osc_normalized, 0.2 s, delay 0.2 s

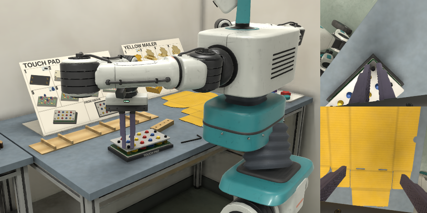R 332 -347 950, 0 0 -100, -97 23 0, 126. L 327 238 876, 0 0 -100, 76 65 0, 15. Base. Camera -446 1027 1354, 60 -74 -30, -78 -63 0

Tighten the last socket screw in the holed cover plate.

[0.000, 0.000, 0.000, 0.000, 0.000, 0.000, -0.96, -0.005, -0.004, -0.002, 0.000, 0.000, 0.004, 0.83, 0.000, 0.000, 0.000]
